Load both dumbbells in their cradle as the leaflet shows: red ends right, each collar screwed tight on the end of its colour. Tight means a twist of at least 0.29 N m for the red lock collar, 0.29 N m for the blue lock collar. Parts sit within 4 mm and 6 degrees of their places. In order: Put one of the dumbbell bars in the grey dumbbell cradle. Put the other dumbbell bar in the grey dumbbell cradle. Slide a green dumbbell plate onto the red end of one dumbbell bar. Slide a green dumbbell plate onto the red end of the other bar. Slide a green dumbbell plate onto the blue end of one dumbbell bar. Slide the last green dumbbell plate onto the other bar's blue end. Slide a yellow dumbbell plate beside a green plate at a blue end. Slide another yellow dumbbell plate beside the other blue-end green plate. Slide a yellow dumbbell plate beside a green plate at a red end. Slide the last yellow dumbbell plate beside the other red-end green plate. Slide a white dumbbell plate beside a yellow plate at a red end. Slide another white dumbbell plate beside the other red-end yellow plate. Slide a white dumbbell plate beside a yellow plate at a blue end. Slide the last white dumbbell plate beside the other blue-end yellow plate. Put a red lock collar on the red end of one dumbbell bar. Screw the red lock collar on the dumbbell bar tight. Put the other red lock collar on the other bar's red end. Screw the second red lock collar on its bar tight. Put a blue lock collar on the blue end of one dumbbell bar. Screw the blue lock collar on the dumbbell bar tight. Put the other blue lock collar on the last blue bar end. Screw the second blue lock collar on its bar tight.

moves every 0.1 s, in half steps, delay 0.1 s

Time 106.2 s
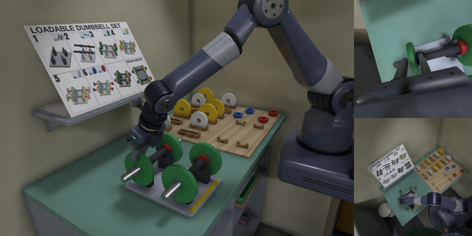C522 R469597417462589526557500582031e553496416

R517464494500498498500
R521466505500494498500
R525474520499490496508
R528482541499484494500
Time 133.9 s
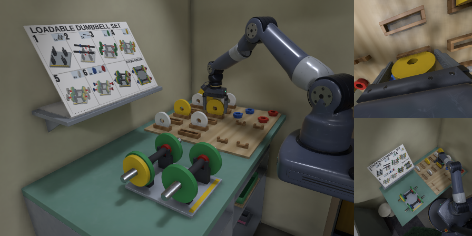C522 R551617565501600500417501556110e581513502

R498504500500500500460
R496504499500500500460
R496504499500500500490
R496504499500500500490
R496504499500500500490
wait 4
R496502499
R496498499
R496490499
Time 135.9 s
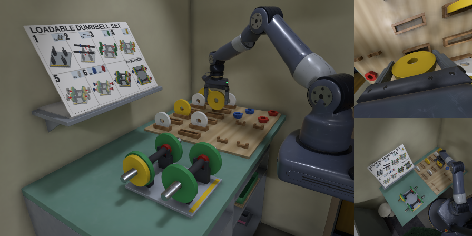C522 R552603561500600500417500556102e583505497

R510442457
R506446446
R502456436
R493468424
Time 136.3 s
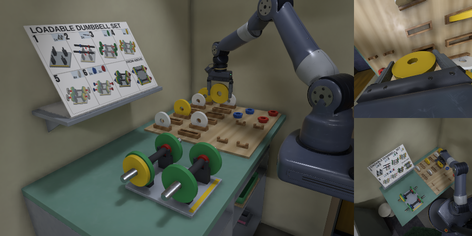C522 R554592551500600500417500556102e587493488

R489476413
R486480405
R484482401
R483484400
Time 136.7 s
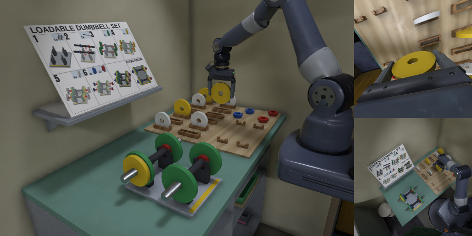C522 R553587532500600500417500556102e589483475

R481484398
R481484400
R482484402
R482486402
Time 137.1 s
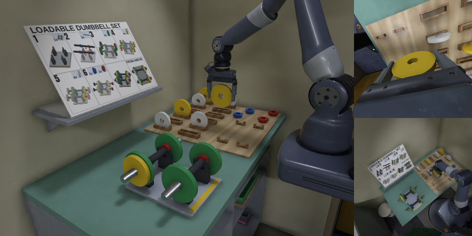C522 R549584510500600500417500556102e591476462

R481486398
R479486400
R477486399
R474488401
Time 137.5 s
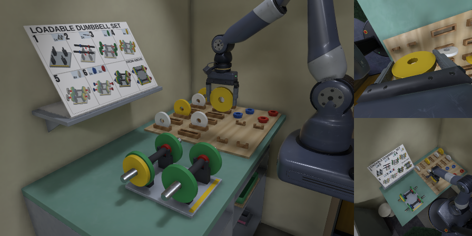C522 R546581488500600500417500556102e595471450

R472490403500502502500
R468492402
R464494400498500500500
R458496403
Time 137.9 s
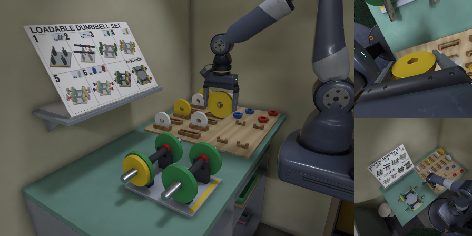C522 R540579467500600501418499557102e598469441

R456496404
R454496402
R454494402
R452494402
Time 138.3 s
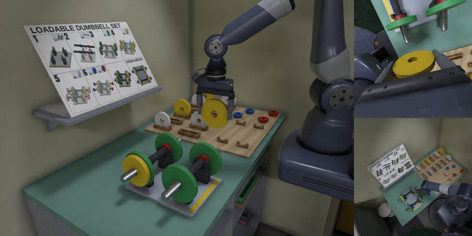C522 R532579446500600500418500557101e595469436

R452494404
R447494405
R443496407
R443496409
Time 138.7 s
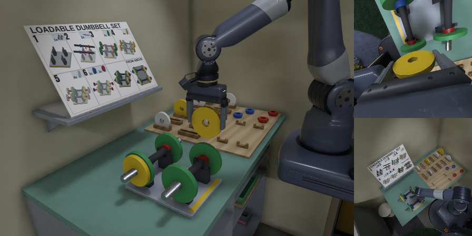C522 R522578425500600500418500557101e589471430

R441496410
R438498414
R435500418
R437500418
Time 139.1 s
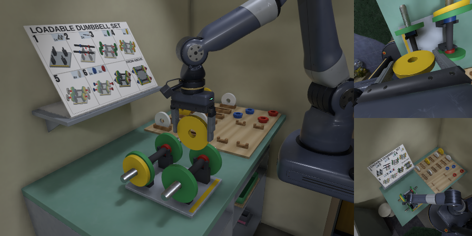C522 R510577406500600500418500557101e579476423

R439502418
R441508422
R444516429
R451526438
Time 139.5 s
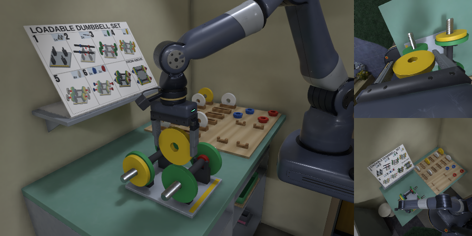C522 R498579389500600500418500557101e568484414

R456534445
R460542454
R465548460
R471552467
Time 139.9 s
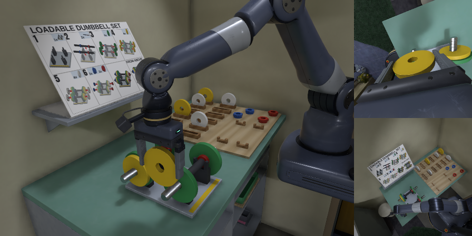C522 R490586379500600500418500557101e558493407

R478554474
R484554483
R491554491
R496552497
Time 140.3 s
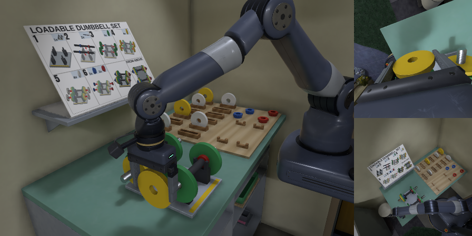C522 R486599373500600500418500557101e552502403

R498548502
R499540506
R501530508
R505518509
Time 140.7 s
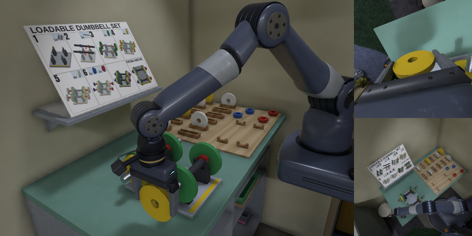C522 R486609374500600500418500557101e549506402

R504508511
R504502511
R502500510
R501500506
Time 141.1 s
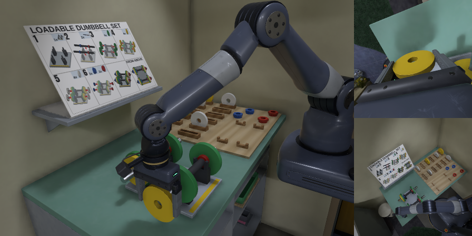C522 R488611376500600500418500557101e549506402

R499498504
hold
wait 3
R498496500
R498494502
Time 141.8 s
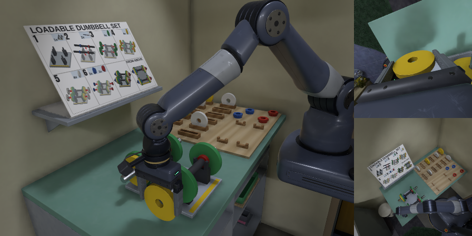C522 R489611377500600500418500557101e549505403

R499494504
R501496504
R501496506
R501496508
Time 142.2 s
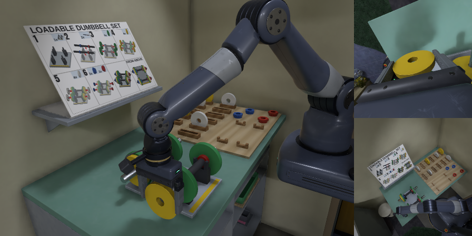C522 R489610378500600500418500557101e550504404

R503498509
R505500509500498500500
R503500509
R503500509
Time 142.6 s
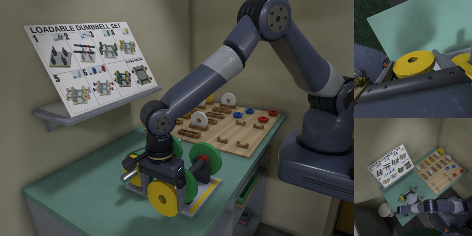C522 R491610380500600500418500557101e551503405

R503500509
R503500509
R503500509
R503500509
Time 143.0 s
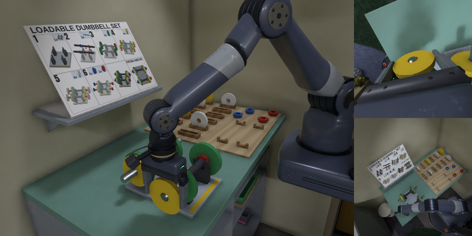C522 R492610382499600499417500556101e551501406

R503500509
R503500509
R503500509
R503502509
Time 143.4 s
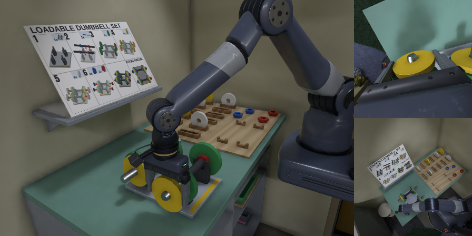C522 R493610384499600499417500556101e552500407

R503502509
R505502509
R504502511
R503502509
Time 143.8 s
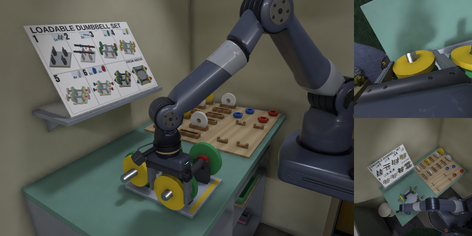C522 R495610386499600499417500556101e553499408

R503502509
R503502509
R503502509
R503502509
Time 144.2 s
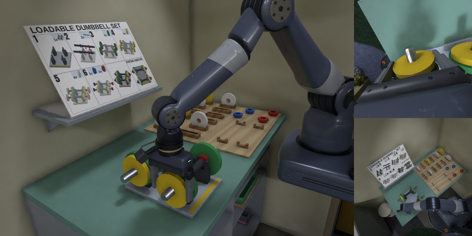C522 R496610388499600499417500556101e553498409

R503502509
R503502509
R503502509
R502502510
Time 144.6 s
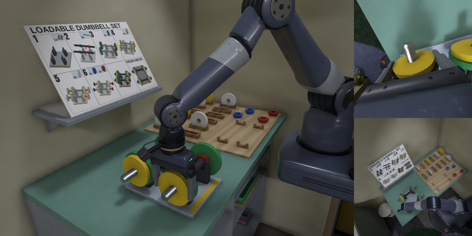C522 R497610390500600499417500556101e554497410

R502502510
R503502509
R501502506
R496500499
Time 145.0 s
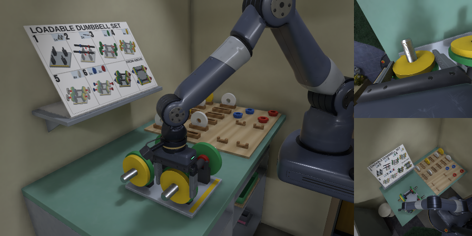C522 R499610391499600499417500556101e555496411

hold
hold
hold
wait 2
R496506499500500500514
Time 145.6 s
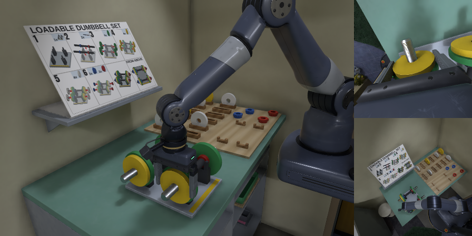C522 R499610391500600499417500556101e555496411

hold
hold
hold
hold
